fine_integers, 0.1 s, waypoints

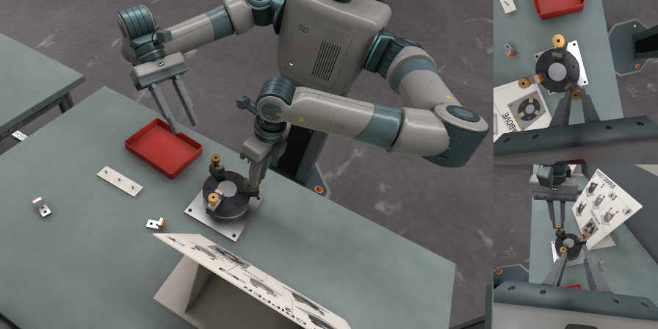R 613 -141 226, 22 70 -67, 95 -30 0, 44. L 587 70 147, 0 0 -100, -100 10 0, 24. Base. Camera 1063 237 805, -58 -25 -77, -52 84 12
61266,-14144,22601,-20233,-14816,-8935,4418,58684,7021,14736,21110,-23264,-40,2376,0,0,0

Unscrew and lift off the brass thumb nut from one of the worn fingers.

61264,-14147,22598,-20254,-14712,-8985,4418,58675,7072,14822,21001,-23361,-59,3377,-24,38,5
